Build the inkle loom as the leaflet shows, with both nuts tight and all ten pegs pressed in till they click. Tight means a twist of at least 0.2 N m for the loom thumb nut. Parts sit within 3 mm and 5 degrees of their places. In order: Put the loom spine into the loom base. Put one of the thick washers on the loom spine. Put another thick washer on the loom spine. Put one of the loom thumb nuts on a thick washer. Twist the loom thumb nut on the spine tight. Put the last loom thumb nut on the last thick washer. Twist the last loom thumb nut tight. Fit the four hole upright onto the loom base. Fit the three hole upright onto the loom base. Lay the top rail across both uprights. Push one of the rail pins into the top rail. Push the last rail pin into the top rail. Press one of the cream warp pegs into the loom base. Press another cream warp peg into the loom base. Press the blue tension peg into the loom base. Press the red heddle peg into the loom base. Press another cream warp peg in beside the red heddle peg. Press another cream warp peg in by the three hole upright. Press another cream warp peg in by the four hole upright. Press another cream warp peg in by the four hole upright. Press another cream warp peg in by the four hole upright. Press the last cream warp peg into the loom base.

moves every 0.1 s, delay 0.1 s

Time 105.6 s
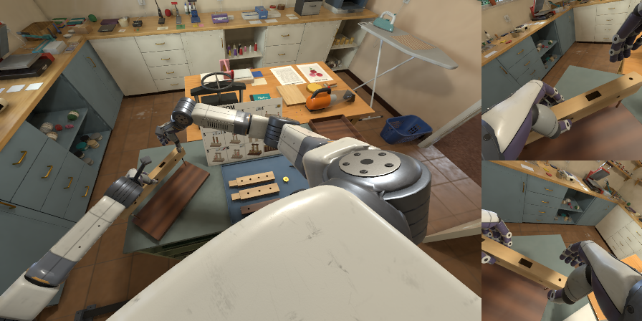C555 R426637362492598485412500548066t515506625i521587625m504588625r488588622l473590609e533595343 L409651330520591535586500450024t515474624i521435625m504435625r487436622l473437609e391603222

R499500500
hold
hold
hold
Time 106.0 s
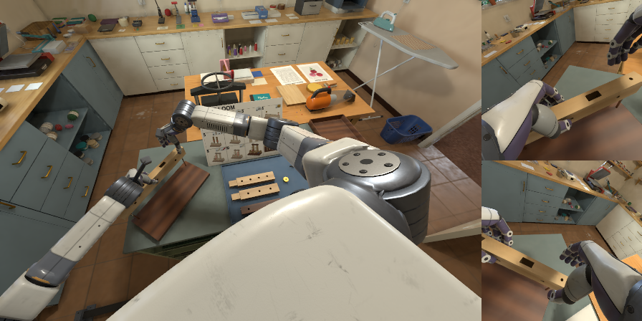C555 R426638362492598484412500548066t515506625i521587625m504588625r488588622l473590609e533595342 L409651330520591535586500450024t515474624i521435625m504435625r487436622l473437609e391603222

L500498500i500516495r501505498l500502499
L500497500
hold
hold
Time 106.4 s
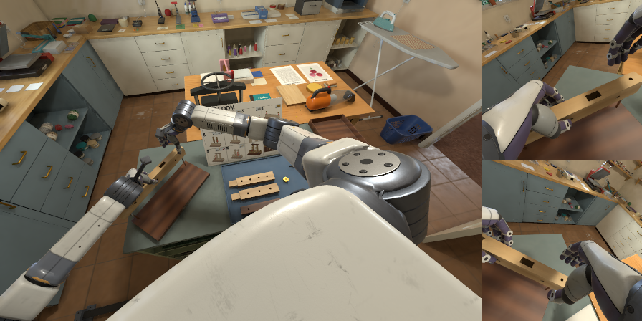C555 R426638362492598485412500548066t515506625i521587625m504588625r488588622l473590609e533595342 L409651330520591535586500450024t515474624i521435625m504435625r487436621l473437609e391602222

hold
Rt500504500i500495500m500495500r500496500l500496500 L500502499501501500500
R500500499 L500505499502502500500
R500505498i500495500m500495500r500496500l500496500 L499507498503502499500
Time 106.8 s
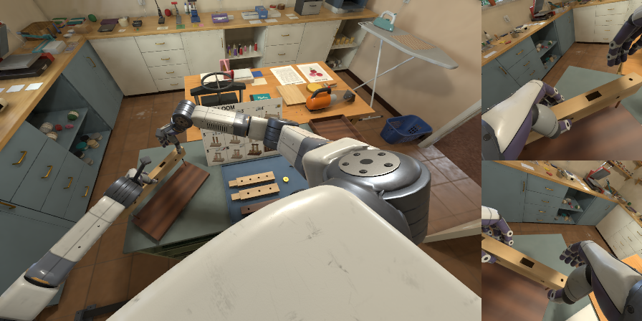C555 R426638362492598485412500548062t515508625i521585625m504585625r488586622l473587609e533595342 L409651330520591535586501449024t515474624i521435625m504435625r488436621l473437609e391603222

R500511496t500503500i500496500m500496500r500496500l500497500 L499506499503502499500
R500518495t500504500l500497500
R499523495t500502500m500499500 L500501499
R499525496t500509499i500495500m500497500
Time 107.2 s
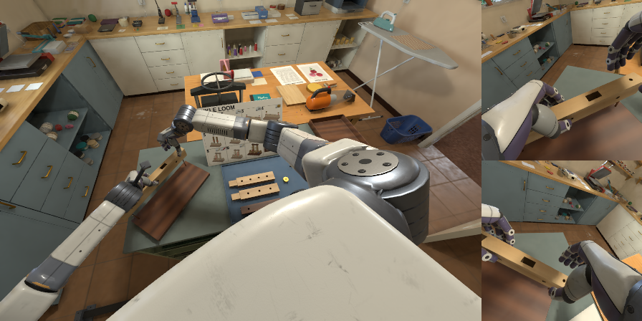C555 R426643360492598484412500548053t515512625i521580625m504581625r488581622l473583609e533597341 L409653330522590538585501447024t515474624i521435625m504435625r488436621l473437609e391604220

R499523497t500502500i500498500m500499500
R499517498t500500499i500501500m499500500e498504497
R499512498t500497500m500501500e499502498
R499506499m500501500e499501499
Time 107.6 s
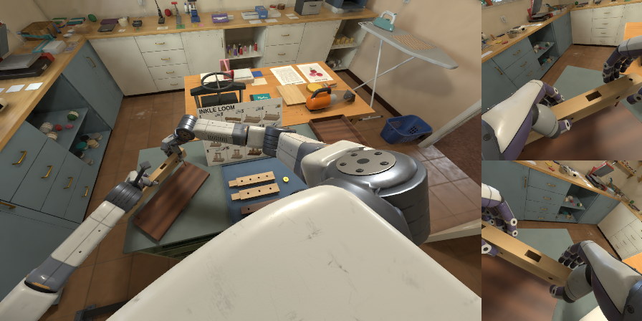C555 R426652359492598484412500548049t515515624i521579625m504580625r488581622l473583609e532600339 L409653330522590538585501447024t515474624i521435625m504435625r488436621l473437609e391604219

Re500501499
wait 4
Rt500505500i500495500m500495500r500495500l500495500
hold
Rt500505500i500495500m500495500r500495500l500495500
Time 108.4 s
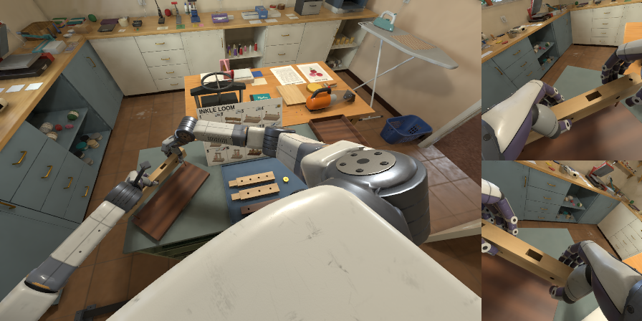C555 R425653359492598485412500548050t515514624i521579625m504579625r488580622l473582609e532600338 L409653330522590538585501447024t515474624i521435625m504435625r488436621l473437609e391604219

Rt500504500i500495500m500495500r500494499l500495500
Rt500504500i500495500m500495500r500494499l500495500
Ri500495500m500495500r500494500l500495500
Rt500504500i500495500m500495500r500496500l500495500
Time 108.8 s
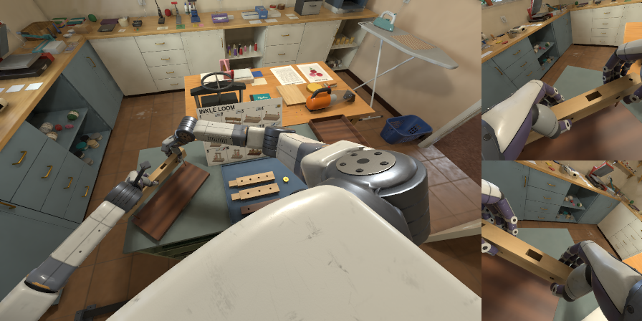C555 R425653359492598485412500548037t515520624i521572625m504572625r488573621l473575609e532600338 L409653330522590538585501447024t515474624i521435625m504435625r488436621l473437609e391604219

Rt500504500i500495500m500495500r500496500l500495500
Rt500504500i500495500m500495500r500495500l500495500
Rt500504500i500495500m500495500r500495500l500495500
Rt500504499i500498499m500499499r500494500l500495500
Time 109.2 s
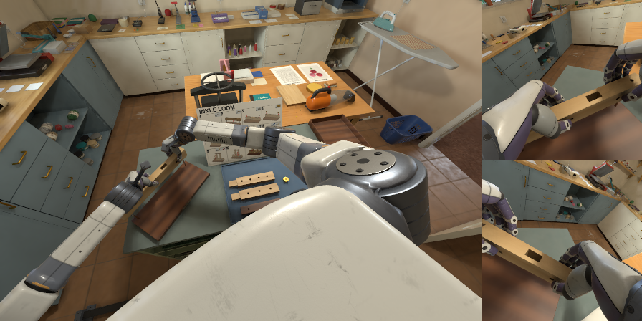C555 R425653359492598485412500548028t515524624i521567625m504567625r488567621l472569609e532600338 L409653330522590538585501447024t515474624i521435625m504435625r488436621l473437609e391604219

Rt501517496i500493498m500497499r500496500
Rt502528491i500488496m500495498r500497499
Rt503531489i499486495m500493497r500495498 Lt500469489m500509496l500501500
Rt503531489i499484495m500491497l500498500
hold
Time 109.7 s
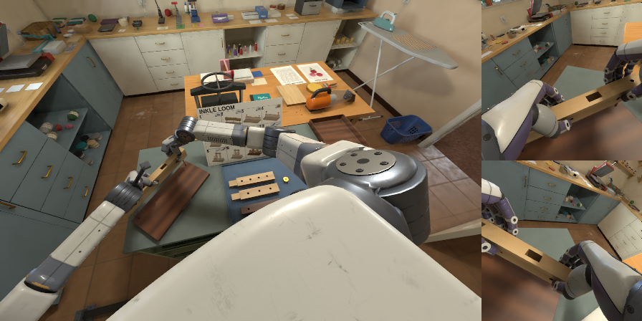C555 R425653359492598485412500548025t515526624i521565625m504566625r488565622l472565609e532600338 L409653330522590538585501447024t514474624i521435625m504435625r488436621l473437609e391604219

hold
Rl501497499
Rr501496499
R500500500
R499501501500500500500 L501500500
R498501501500499500500l500499500 L501501500500498499500
R498502501 L501501500
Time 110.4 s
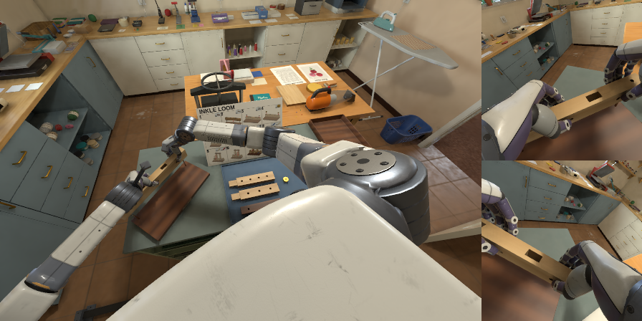C555 R425653359492598484412500547024t515525624i521564625m504565625r488564622l472563609e532600339 L409654330522590538585501447024t514474624i521435625m504435625r488436621l473436609e391604220

R499502500500499499500 L501500500500498499500
hold
L501499500
L501499500
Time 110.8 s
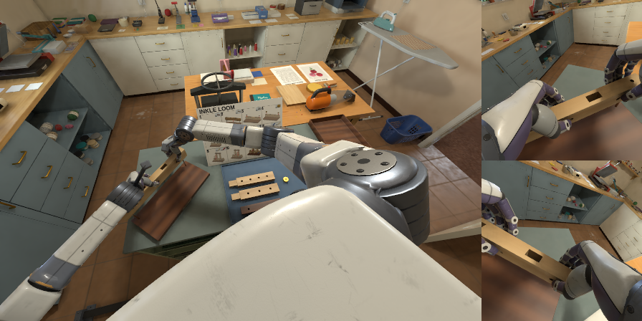C555 R425654359493599484411501546024t515525624i521565625m504565625r488565622l472564609e531600339 L409654330522590538586500449024t514474624i521435625m504435625r488436621l473436609e392604220

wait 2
R500501500 L501500500501500500500
R501502500 L501501500t501469489l499502500
R501503500501501500500 L501502500
R500502501 L500502501
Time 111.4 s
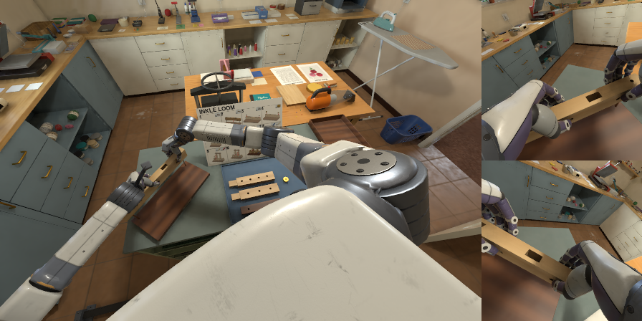C555 R425654359493599484411501546024t515525624i521565625m504565625r488565622l472564609e531600338 L409655330522590538586501449024t514474624i521435625m504435625r488436621l472436609e392605220

R500502500 L500502501
R499501500 L499501500
R500502499 L500501499t502469489l501503500
R500502499
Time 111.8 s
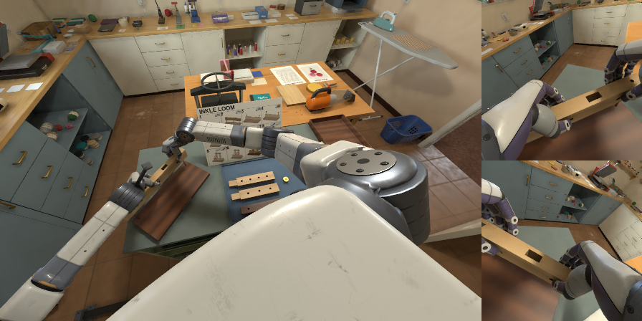C555 R425655360493599485411501546024t515525624i521565625m504565625r488565622l472564609e531600338 L409656330522590538586501449024t514474624i521435625m504435625r488436621l472437609e393605220

R501502499 L501500499
R501501500 L501500500
hold
R500501501 L500500501
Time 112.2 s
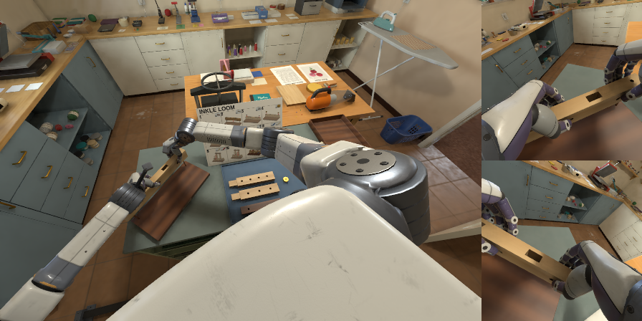C555 R425656360493599485411501546024t515525624i521565625m504565625r488565622l472564609e531601338 L409656330522590538586501449024t515474625i521435625m504435625r488436621l472437610e393605220

R499502500 L500501501
L500502500
R500503499 L501503499
R500505499 L501503499
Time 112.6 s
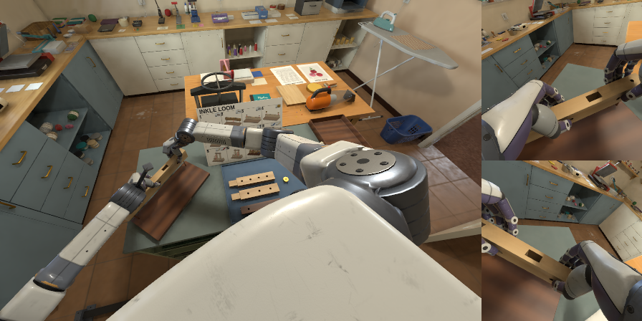C555 R425656360493599485411501546024t515525624i521565625m504565625r488565622l472564609e531601338 L409657330522590538586501449024t515474625i521435625m504435625r488436621l472437610e393605220

R500506499 L500504500e499499501
R500506499 L500504500
R500505500 L500504500
L501503500
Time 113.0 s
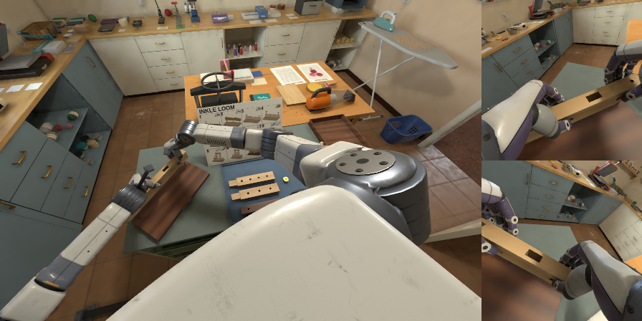C555 R425659360493599485411501546024t515525624i521565625m504565625r488565622l472564609e530601337 L409659330522590538586501449024t515474625i521435625m504435625r488436621l472437610e393605220

R500502500 L500502501
R500502499 L500501500
R500502499 L500501500
R500502498i500485495m501492497r500495498l501498500 L500501499
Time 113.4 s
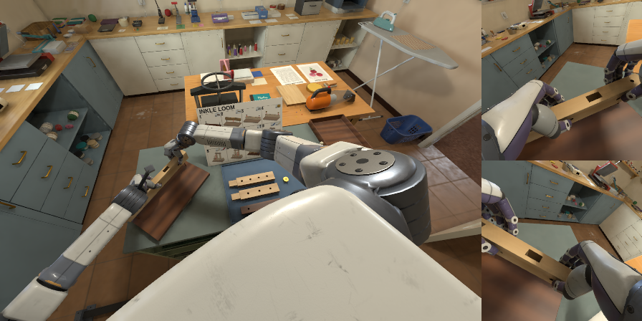C555 R425660360493599485411501546024t515525624i520565625m504565625r488565622l472564609e530602337 L409660330522590538586501449024t515474625i521435625m504435625r488436621l472437610e393606220

R501502499 L501501500
R501503500 L501502500
R500503501 L501502501
R500504500 L500503501
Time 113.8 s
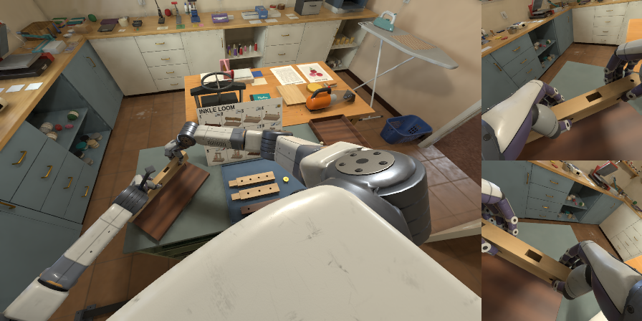C555 R425660360493599485411501546024t515525624i521565625m504565625r488565622l473564609e530602337 L409661330522590538586501449024t515474625i521435625m504435625r488436621l472437610e394606220

R500505500 L500504500
R500506499500500500500 L500505500
R499506499 L501505500
R500506499 L500505500
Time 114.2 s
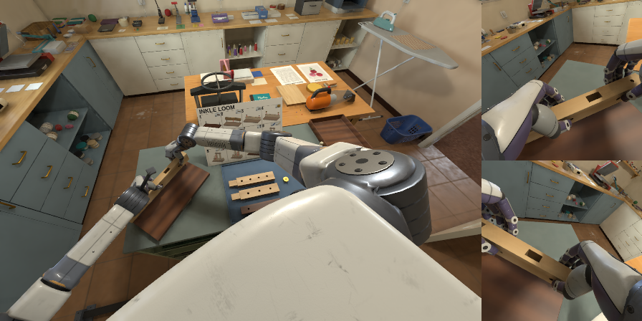C555 R425662360493599485411501546024t515525624i521565625m504565625r488564621l473564609e530603336 L409663330522590538586501449024t514474625i521435625m504435625r488436621l472437610e394607220

R500506499 L500505500
R500506499 L500505500
R500506500 L501505500
R500506500 L501505500
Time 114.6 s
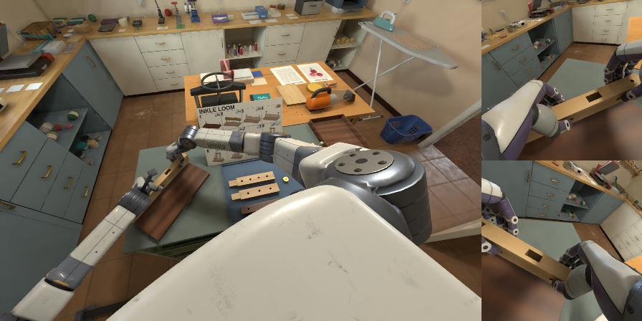C555 R425665360493599485411501546024t515525624i521565625m504565625r488564621l473564609e529603335 L409665330522590538586501449024t514474625i521435625m504435625r488436621l472437610e395608220

R500506500 L501505500
R500506499 L500505500
R500506499 L500505500
R500506499 L500505500
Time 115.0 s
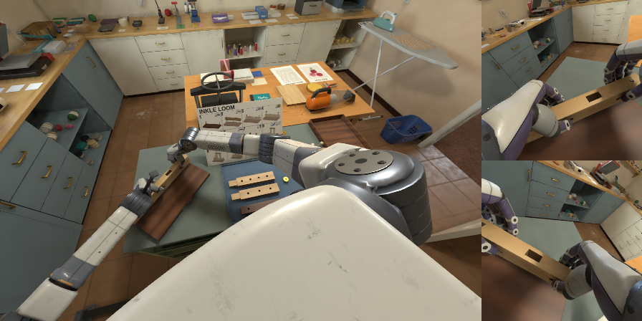C555 R425667360493599485411501546024t515525624i521565625m504565625r488564621l473564609e529604335 L409668330522590538586501449024t515474625i521435625m504435625r488436621l472437610e396609220

R500506500 L500505501
R500506500 L500505500
R500506499 L500505500
R500506499 L500505500
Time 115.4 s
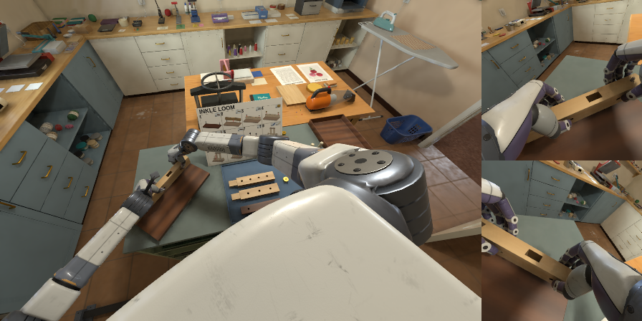C555 R425670360493599485411501546024t515525624i521565625m504565625r488564621l473564609e528605334 L409671330522590538586501449024t515474625i521435625m504435625r488436621l472437610e397610220

R500506500 L501505501
R500506500 L501505501e500499502
hold
R500502499 L500501500t503469489i499515495r500504499l501503499
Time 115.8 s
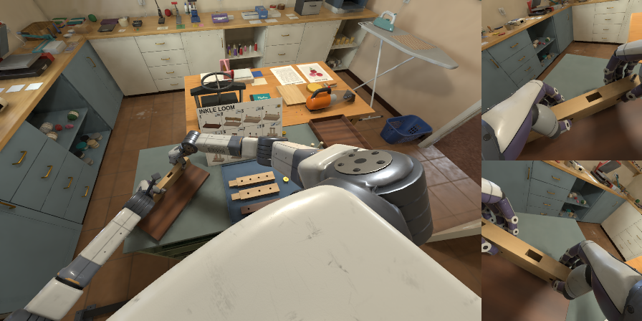C555 R425672360493599485411501546024t515525624i521565625m504565625r488564621l473564609e527605333 L409673330522590538586501449024t514475625i521435625m504435625r488436621l472437610e398610221

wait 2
Rt501520495i499491498m500496499r500497499 Lt502481495i500509497m501505498r500502499l501502500
Rt500503500i500498500m500499500r500499500l500499500 Lt500497500i500502500m500501500r500501500l500501500
Rt500498500i500502500m500502500r500502500l500502500 Lt500502500i500498500m500498500r500498500l500498500
Rt500496500i500504500m500504500r500504500l500504500 Lt500503500i500496500m500496500r500496500l500497500
Rt500493500i500508500m500508500r500505500l500510500 Lt500507499i500492500m500492500r501495500l500489500
Rt500491500i500513500m500511500r500511500l500515500 Lt501510499i501488500m500488500r500489500l499484500
